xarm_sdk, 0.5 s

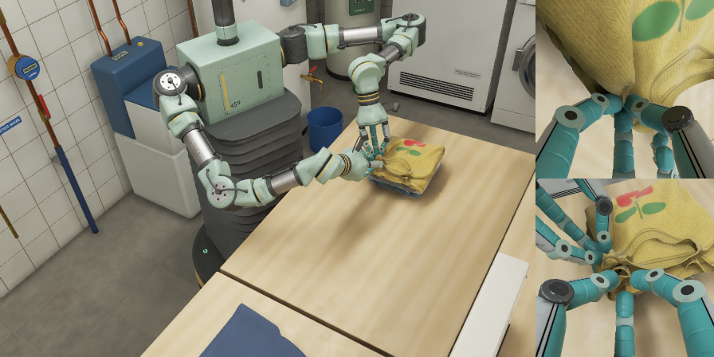R 491 181 911, -19 83 -52, 85 -13 -51, 13, tips 0 -15 147, 13 7 147, -13 7 147. L 442 242 891, 41 -10 -90, 82 48 32, 1, tips 0 8 148, 8 -6 148, -6 -5 149. Base. Camera 1389 -596 1900, -68 33 -65, 51 85 -9
right.set_servo_cartesian([490.8, 181.1, 910.8, -135.3, -43.2, 47.3])
right.set_gripper_position(79)
right.move_thumb(0.0, -14.8, 146.6)
right.move_index(12.5, 7.2, 146.6)
right.move_middle(-12.6, 7.3, 147.1)
left.set_servo_cartesian([442.2, 241.9, 891.4, 160.4, 16.2, 114.7])
left.set_gripper_position(8)
left.move_thumb(0.0, 7.6, 148.4)
left.move_index(8.3, -6.2, 148.2)
left.move_middle(-6.2, -5.3, 148.5)
base.move(0.0, 0.0, 0.0)

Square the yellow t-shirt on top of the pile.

right.set_servo_cartesian([496.7, 166.6, 924.0, -139.5, -43.9, 51.7])
right.set_gripper_position(78)
right.move_thumb(0.0, -15.4, 146.7)
right.move_index(12.7, 7.5, 146.5)
right.move_middle(-13.0, 7.3, 146.6)
left.set_servo_cartesian([442.1, 241.9, 891.2, 160.4, 16.2, 114.7])
left.set_gripper_position(32)
left.move_thumb(0.0, -8.9, 139.7)
left.move_index(-8.3, 4.7, 136.9)
left.move_middle(11.8, 7.4, 135.8)
base.move(-0.1, -0.1, 0.0)
